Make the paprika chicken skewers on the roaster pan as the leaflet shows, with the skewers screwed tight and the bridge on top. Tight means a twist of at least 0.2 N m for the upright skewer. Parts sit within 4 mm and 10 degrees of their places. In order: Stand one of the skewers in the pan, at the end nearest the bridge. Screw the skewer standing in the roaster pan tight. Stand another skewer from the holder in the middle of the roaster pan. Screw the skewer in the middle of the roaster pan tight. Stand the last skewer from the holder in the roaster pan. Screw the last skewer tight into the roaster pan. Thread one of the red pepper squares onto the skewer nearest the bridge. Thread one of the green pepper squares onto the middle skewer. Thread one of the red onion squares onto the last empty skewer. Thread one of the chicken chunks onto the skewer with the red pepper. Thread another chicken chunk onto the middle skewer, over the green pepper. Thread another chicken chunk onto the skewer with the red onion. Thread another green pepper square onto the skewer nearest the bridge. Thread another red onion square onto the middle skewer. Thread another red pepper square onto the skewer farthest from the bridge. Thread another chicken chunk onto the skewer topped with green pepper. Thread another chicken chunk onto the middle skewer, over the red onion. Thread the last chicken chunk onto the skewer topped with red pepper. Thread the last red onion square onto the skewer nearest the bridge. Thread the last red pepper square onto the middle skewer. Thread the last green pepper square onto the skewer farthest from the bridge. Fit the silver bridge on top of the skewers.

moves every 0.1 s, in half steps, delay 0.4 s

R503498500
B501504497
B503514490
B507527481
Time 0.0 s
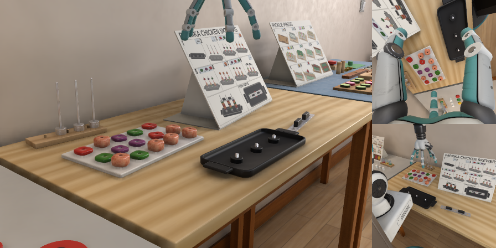C517 R519519488500600500459500409158t500410647i585472647m553573647r447573647l415472647e597405446

B511539472
B514549465
B516556460
B517560457
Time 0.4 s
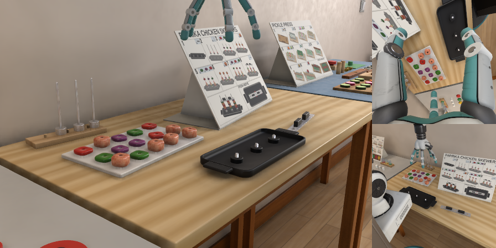C517 R519519488500600500457500409158t500410647i585472647m553573647r447573647l415472647e595405444

B517560457
B516556460
B514549464
B512541470
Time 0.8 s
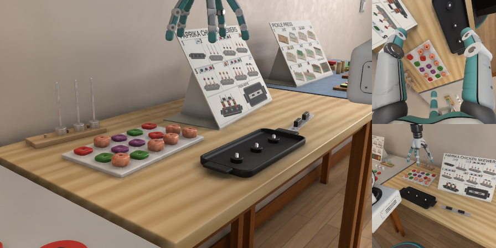C517 R511519482500600500448500415158t500410647i585472647m553573647r447573647l415472647e584405432

B508529479
R506498502 B504516488
hold
hold
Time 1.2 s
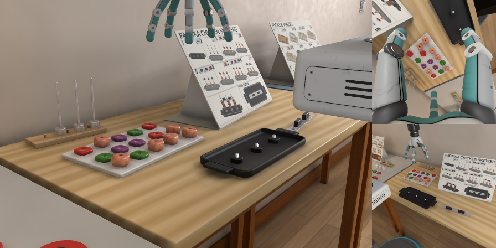C517 R502519478501600500438500421158t500410647i585472647m553573647r447573647l415472647e568405420

hold
hold
hold
hold
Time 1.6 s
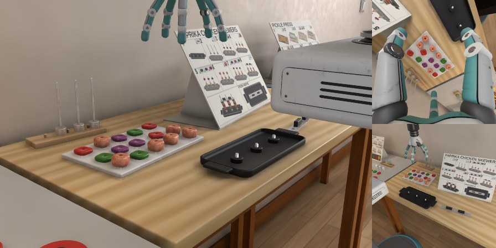C517 R500519477500600500436500423158t500410647i585472647m553573647r447573647l415472647e563405416

hold
hold
R491504507t500503500i497501500m498497500r502497500l503501500
R474510514500502500500t500507500i493502500m496494500r504494500l507502500
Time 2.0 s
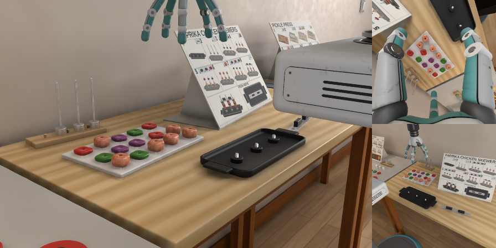C517 R500519477501600500436500423158t500410647i585472647m553573647r447573647l415472647e563405416

R448520526500504500500t500510500i491503500m494492500r506492500l509503500
R429526538500506500500t500511500i490503500m494492500r506492500l510503500
R418530543500506500500t500509500i490503500m494492500r506492500l510503500
R415532546501506503500t500506500i490503500m494492500r506492500l510503500
R413532545501506503500t500505500i490504500m494491500r506491500l510504500
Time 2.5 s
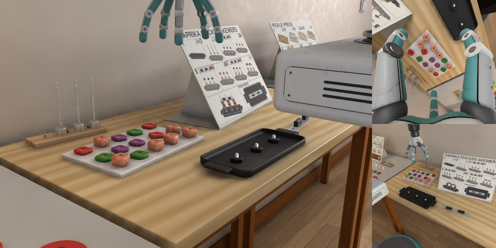C517 R496520479501600500435500424153t500415647i580474647m550568647r450568647l420474647e558407420

R414532543501506503500t500505500i490504500m494491500r506491500l510504500
R414532543501506503500t500506500i490504500m493491500r506491500l510504500
R415532546501506503500t500507500i489503500m493491500r507491500l510503500
R415532546500506500500t500508500i489503500m493491500r507491500l511503500
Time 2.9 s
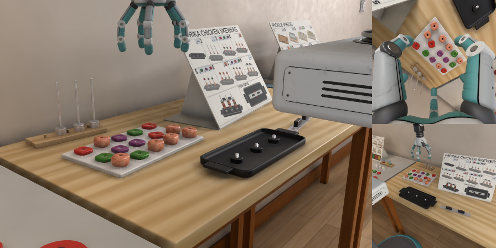C517 R480527488501600500432500426132t500425647i570477647m543560647r457560647l430477647e546415429

R416530544500506500500t500509500i489503500m493491500r507491500l511503500
R426528539501506503500t500509500i489504500m493491500r507491500l511503500
R440522531t500509500i489504500m493490500r507491500l511504500
R460514522501504503500t500509500i489504500m493490500r507490500l511504500
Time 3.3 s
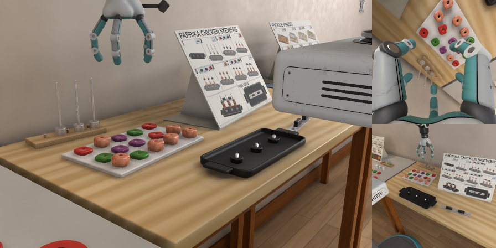C517 R461534497501600500429500429111t500432647i558481647m536549647r464549647l442481647e532429438

R476508514t500509500i488504500m493490500r507490500l512504500
R491502507t500510500i488504500m493490500r507490500l512504500
Rt500511500i488504500m493490500r507490500l512504500
Rt500511499i488504499m493490499r507490499l512504499
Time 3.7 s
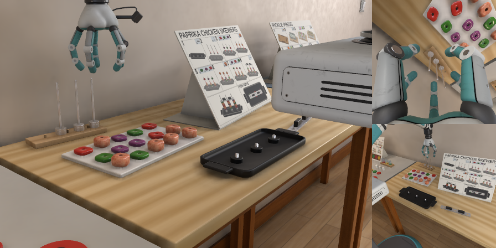C517 R444540506501600499426500432086t500443647i546485647m528539647r472539647l454485647e521447445

Rt500511499i494502499m496495499l506502499
Rt500511500i494502500m496495500r504495500l506502500
Rt500512500i496501500m497496500r503496500l505501500
Rt500511500l504501500
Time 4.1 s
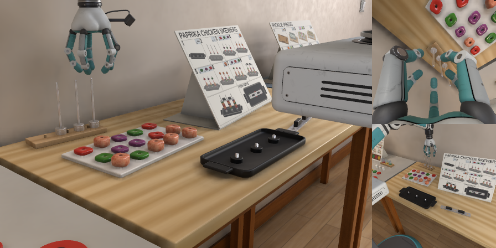C517 R440542507501600500426500433060t500455647i532490647m520527647r480528647l467490647e518453447

Rt500503499i494502498m497495498r504495498l506502498
Rt500508496i485505493m491488493r509488493l514505493
Rt500502500i499500500m500501500r500501500l500500501
Rt500503499i498501499m498498499r501498499l502501499
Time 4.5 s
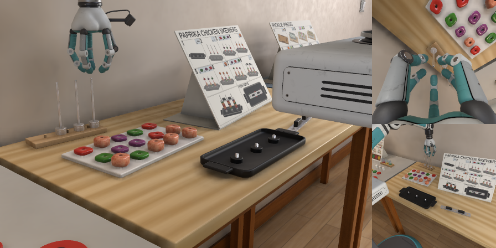C517 R440542507500600500426500433036t500471647i524492647m514520647r486520647l476492647e518453447

Rt500506498i494502497m496495497r504495497l506502497
R504496499t500499501i505498502m503504502r497504502l496499501
Rt500499501i501499501m501501501r499501501l499500501
R504496499t500497503i508497504m505507504r495507504l492497504
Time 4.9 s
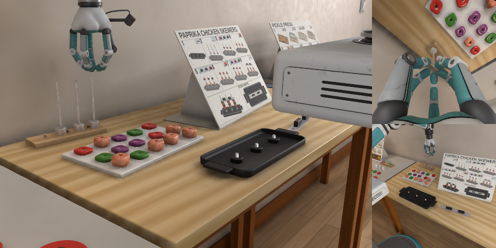C517 R440542507500600500426500433019t500477644i514495643m509513643r491512643l485495643e518453447

hold
hold
hold
R497508501i501500500
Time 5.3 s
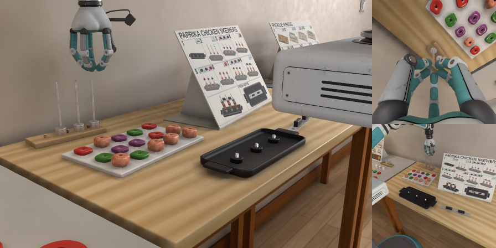C517 R441541507500600500426500433023t500478645i517494645m510515645r489515645l483495645e519452447

R491522501t500502500i498501500m499498500r501499500l502501500
R492544499t500501500i499501500m500499500l501501500
R496558499t500507497i491503496m495492496r505493496l509503496
R501566498t500502500i499500500m499499500r501499500l501500500
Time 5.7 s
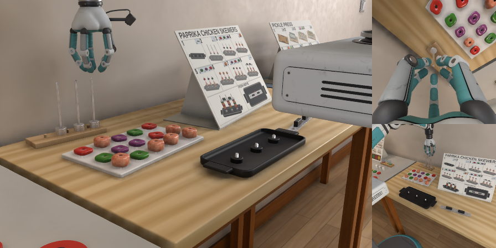C517 R441541507500600500426500433029t500477647i521493647m513518647r487518647l479493647e519452447

R504562499t500501500i499500500m499499500r500499500l501500500
R504548501t500505497i492502496m495494496r505493496l508502496
R504530501t500500501i501500501m500500501r499501501l500500501
R503514499t500501499i498501499m499498499r501499499l502501499
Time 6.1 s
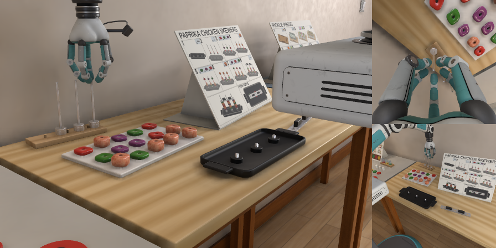C517 R439550507501600500426500433025t500479646i519494646m512516646r488516646l481494646e516458448

Rt500504498i494502497m496495497r504495497l506502497
Rt500500501i502499502m501502502r499502502l498499502
Rt500501500i499500500m499499500r501499500l501501500
R504498501t500506497i491503495m495492495r505493495l509503495
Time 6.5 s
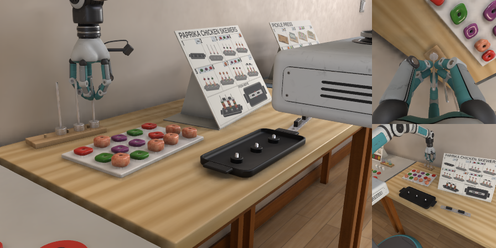C517 R439562507500600500426500433016t500483645i514495644m509512645r491512644l486495645e515464449

Rt500500501i501500501m501500501r499501501l499500501
Rt500501502i500500503m500500503r500500503l500500503
Rm504506504r495506504l493498504
Rt500503501i498500502r497504502
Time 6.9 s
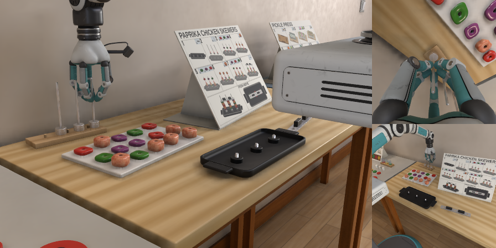C517 R439562507500600500426500433015t500484645i514495645m508512645r491512645l486495645e515464449

Rt500505500i496501500l497499500
Rt500508495i488504492m491488493r509489493l514504493
Rt500501500i498501499m499499500r501499500l502500500
Rt500501501m498497501r502497501l503501501
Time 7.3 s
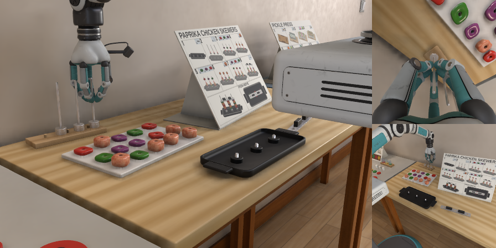C517 R439562508500600500426500433012t500486646i513496647m508511646r491512646l487496647e515464449

Rt500498501i501500500m501500500r499502501l498499501
Rt500508495i488504492m493489492r507490493l511504493
Rt500516490i477507485m487481485r513482486l522507486
Rt500501501i500500501m499498501r501499501l502501501
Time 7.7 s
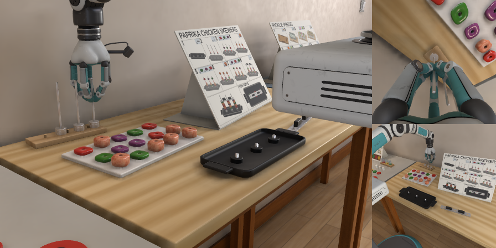C517 R439562507500600500426500433006t500491645i508497645m506510645r493509644l490497644e515464449

Rt500501500i498501499m499499500r501499500l502501499
Rt500506496i490504493m494492494r506492494l510503493
Rt500510493i485505489m491488489r509488489l515505489
Rt500507495i488504492m493491492r507491492l511504492
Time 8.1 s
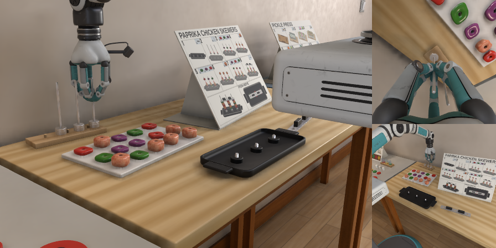C517 R439562508500600500426500433001t500493645i507498645m505507644r494508644l492497644e515464449

Rt500506496i490504493m494492493r506492493
Ri489504492m494491493r507492493
R503486499t500507495i488504491m493490492r508490492l512504491
R503476499t500508495i487505491m492489492l513504491
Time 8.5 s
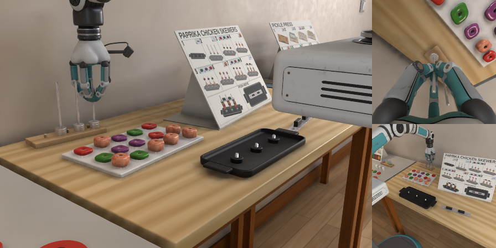C517 R439562507500600500426500433001t500493645i507498645m505507645r494508644l492497645e515464449

R503462499i486505490m492489491r509489491
R504450499t500509494i485505489m491488490r509488490l515505490
R504436501t500510494
R504430501m490488490r510488490
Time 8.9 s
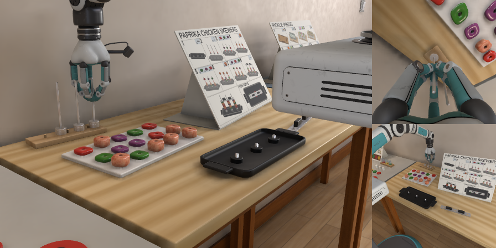C517 R439561507500600500426500433002t500493644i507498644m505507644r494508644l492497644e515463449

R503444499i485506489m490487489l515506489
R503462499
R503480499
hold
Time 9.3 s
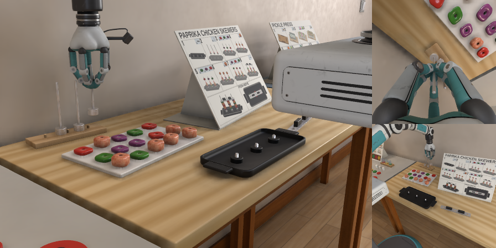C517 R439551507500600500426500433001t500493644i507498644m505507644r494508644l492497644e516458448

Rt500509494i486505490m490488490l514506490
hold
R506498500
R520498499500496500500
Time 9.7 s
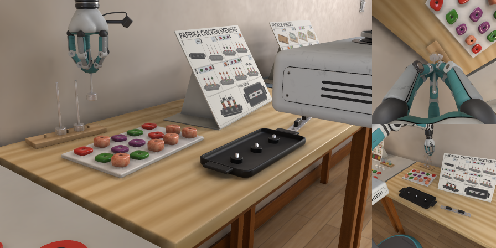C517 R439543507500600500426500433001t500493644i507498644m505507644r494508644l492497644e517455447

R538498495500492500500
R567498486500486500500
R590498480500482500500
R606498479500478500500
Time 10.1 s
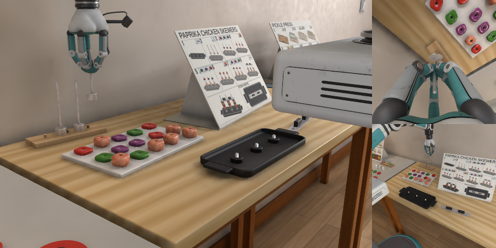C517 R439543507500600500426500433001t500493644i507498644m505507644r494508644l492497644e517455447

R609498480500476500500
R608498480500476500500
R608498478500478500500m490487489l513507490
R608500478501478498500
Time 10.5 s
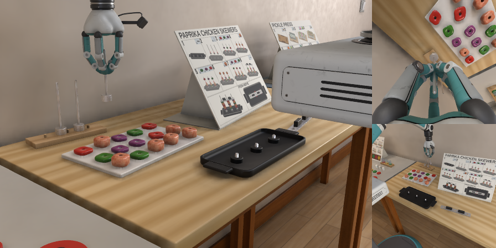C517 R454543504500600500434500425001t500493644i507499644m505508644r494508644l492497644e528437443

R610500478499476497500
R609500480499476497500
R608500480500478500500
R608500478500478500500
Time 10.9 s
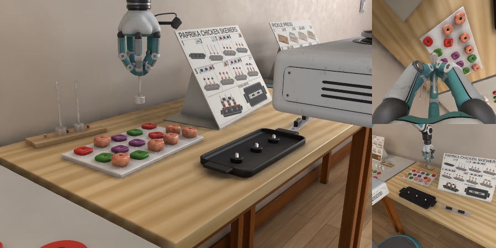C517 R474543500499600500446500416001t500493644i507499644m505508644r494508644l492497644e537426440

R608498478499476497500
R608498478499476497500
R608500480501478498500
R608500478500478500500
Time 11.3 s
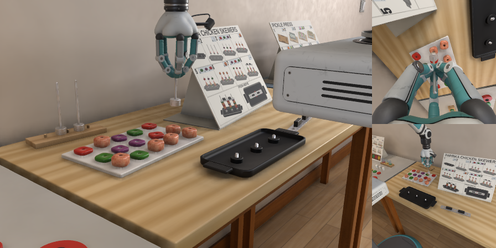C517 R497544496500600500462500408001t500493644i507499644m505508644r494508644l492498644e549417435

R608500478500476500500
R608500478501476498500
R604500478499478497500
R592500480499480497500t500508495i485504490m490486488l513508491
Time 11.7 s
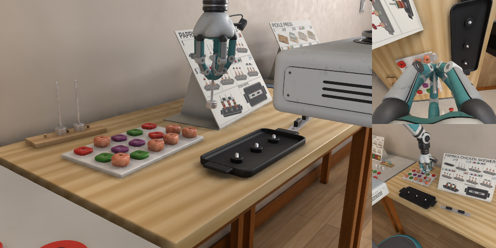C517 R520544491500600500478500402001t500493644i507499644m505508644r494508644l492498644e560410430

R580500485501484498500
R555500488501488498500
R532500493501492498500
R516498497
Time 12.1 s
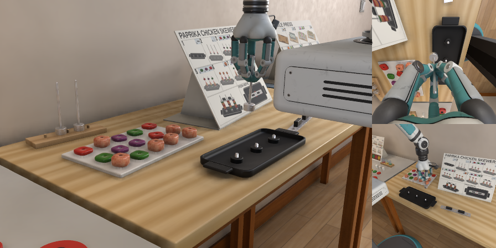C517 R543544486500600500495500400001t500493644i507499644m505508644r494508644l492498644e570406424

hold
hold
hold
hold
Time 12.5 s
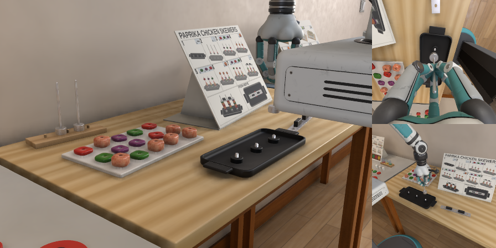C517 R556545484500600501505500400001t500493644i507498644m505508644r494508644l492498644e575404420

Ri486504491m490487489r510489491l512507491
hold
hold
hold
